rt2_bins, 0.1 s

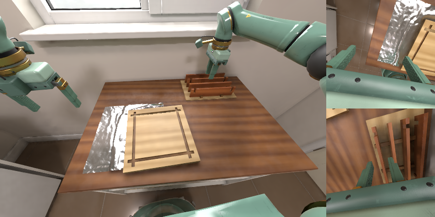R 629 -319 152, -1 0 -100, 100 -9 -1, 35. L 477 269 206, -1 0 -100, -4 -100 0, 110. Base. Head -10 50. Camera 204 -13 451, 63 -11 -77, -17 -99 0

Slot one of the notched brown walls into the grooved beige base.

0 128 128 120 128 128 128 175 128 128 121 128 129 128 0 128 128 128 128 128
